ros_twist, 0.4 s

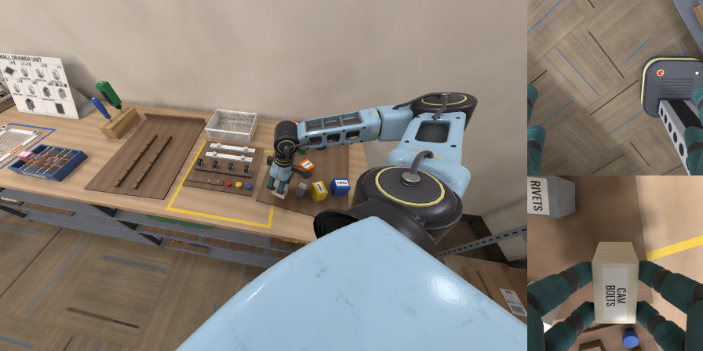R 334 -329 875, 0 0 -100, -34 94 0, 27, tips 18 -21 130, 19 22 131, -19 22 131, -19 -22 131. L 377 425 1142, 0 0 -100, 0 -100 0, 112, tips 19 66 131, 19 -66 131, -19 -66 131, -19 66 131. Base. Head -41 53. Camera 108 -50 1401, 45 -40 -80, -66 -75 0

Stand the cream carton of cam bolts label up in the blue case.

right_twist: {linear: {x: 0.182, y: 0.160, z: 0.098}, angular: {x: 0.00, y: -0.01, z: 0.36}}
right_gripper: {position: 0.012}
right_thumb: {thumb_x: 0.000, thumb_y: 0.000, thumb_z: 0.000}
right_index: {index_x: 0.000, index_y: 0.000, index_z: 0.000}
right_middle: {middle_x: 0.000, middle_y: 0.000, middle_z: 0.000}
right_ring: {ring_x: 0.000, ring_y: 0.000, ring_z: 0.000}
left_twist: {linear: {x: 0.000, y: 0.000, z: 0.000}, angular: {x: 0.00, y: 0.00, z: 0.00}}
left_gripper: {position: 0.112}
left_thumb: {thumb_x: 0.000, thumb_y: 0.000, thumb_z: 0.000}
left_index: {index_x: 0.000, index_y: 0.000, index_z: 0.000}
left_middle: {middle_x: 0.000, middle_y: 0.000, middle_z: 0.000}
left_ring: {ring_x: 0.000, ring_y: 0.000, ring_z: 0.000}
cmd_vel: {linear: {x: 0.000, y: 0.000}, angular: {z: 0.000}}
head: {pan: 0.00, tilt: 0.00}
